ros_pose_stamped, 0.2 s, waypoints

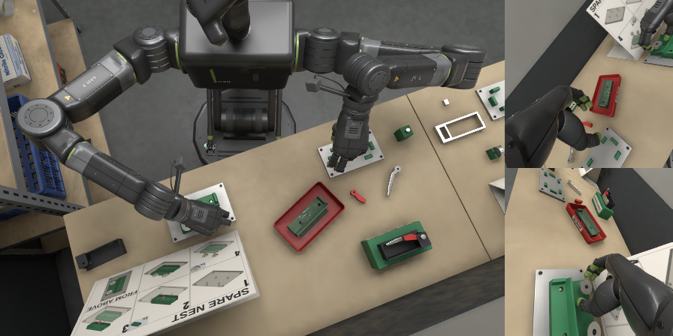R 483 -68 59, 0 0 -100, 27 96 0, 42, tips 15 18 124, 24 75 125, 7 76 126, -10 40 66, -21 40 59. L 331 246 192, 0 0 -100, -100 8 0, 52, tips 15 -13 124, 23 -80 125, 6 -81 125, -10 -41 66, -21 -39 59. Base. Camera 574 45 1009, -23 0 -97, -1 100 0
right_pose: {position: {x: 0.4832, y: -0.0677, z: 0.0590}, orientation: {x: -0.135, y: -0.991, z: 0.002, w: 0.002}}
right_gripper: {position: 0.0421}
right_thumb: {thumb_x: 0.0153, thumb_y: 0.0182, thumb_z: 0.1244}
right_index: {index_x: 0.0237, index_y: 0.0750, index_z: 0.1251}
right_middle: {middle_x: 0.0067, middle_y: 0.0756, middle_z: 0.1257}
right_ring: {ring_x: -0.0096, ring_y: 0.0400, ring_z: 0.0661}
right_little: {little_x: -0.0213, little_y: 0.0396, little_z: 0.0590}
left_pose: {position: {x: 0.3309, y: 0.2458, z: 0.1917}, orientation: {x: 0.680, y: -0.733, z: 0.000, w: 0.001}}
left_gripper: {position: 0.0520}
left_thumb: {thumb_x: 0.0152, thumb_y: -0.0133, thumb_z: 0.1244}
left_index: {index_x: 0.0232, index_y: -0.0801, index_z: 0.1254}
left_middle: {middle_x: 0.0063, middle_y: -0.0805, middle_z: 0.1251}
left_ring: {ring_x: -0.0103, ring_y: -0.0406, ring_z: 0.0664}
left_little: {little_x: -0.0214, little_y: -0.0388, little_z: 0.0593}
base: {forward: 0.0000, left: 0.0000, turn_left: 0.000}

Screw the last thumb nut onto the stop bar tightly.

right_pose: {position: {x: 0.4831, y: -0.0674, z: 0.0590}, orientation: {x: 0.074, y: -0.997, z: 0.003, w: 0.002}}
right_thumb: {thumb_x: 0.0154, thumb_y: 0.0176, thumb_z: 0.1244}
right_middle: {middle_x: 0.0067, middle_y: 0.0763, middle_z: 0.1257}
right_ring: {ring_x: -0.0096, ring_y: 0.0401, ring_z: 0.0663}
right_little: {little_x: -0.0212, little_y: 0.0395, little_z: 0.0583}
left_pose: {position: {x: 0.3304, y: 0.2459, z: 0.1918}, orientation: {x: 0.680, y: -0.733, z: 0.000, w: 0.001}}
left_gripper: {position: 0.0516}
left_thumb: {thumb_x: 0.0152, thumb_y: -0.0127, thumb_z: 0.1244}
left_index: {index_x: 0.0233, index_y: -0.0804, index_z: 0.1254}
left_middle: {middle_x: 0.0063, middle_y: -0.0807, middle_z: 0.1256}
left_ring: {ring_x: -0.0103, ring_y: -0.0406, ring_z: 0.0665}
left_little: {little_x: -0.0212, little_y: -0.0388, little_z: 0.0593}
base: {forward: -0.0001, left: 0.0000, turn_left: 0.000}
